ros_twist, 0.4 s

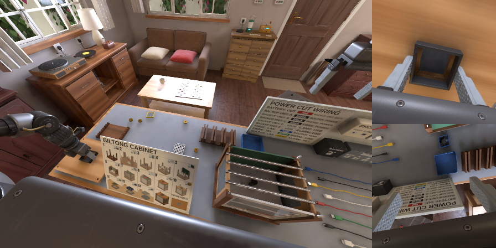R 520 -360 1232, 0 0 -100, 0 100 0, 110. L 313 613 810, 0 0 -100, -4 -100 0, 65. Base. Head 12 50. Camera 126 16 1453, 63 13 -77, 21 -98 0

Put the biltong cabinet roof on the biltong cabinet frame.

right_twist: {linear: {x: 0.000, y: 0.000, z: 0.000}, angular: {x: 0.00, y: 0.00, z: 0.00}}
right_gripper: {position: 0.110}
left_twist: {linear: {x: 0.042, y: -0.023, z: 0.068}, angular: {x: 0.00, y: 0.00, z: 0.00}}
left_gripper: {position: 0.053}
cmd_vel: {linear: {x: 0.000, y: 0.000}, angular: {z: 0.000}}
head: {pan: 0.00, tilt: 0.00}
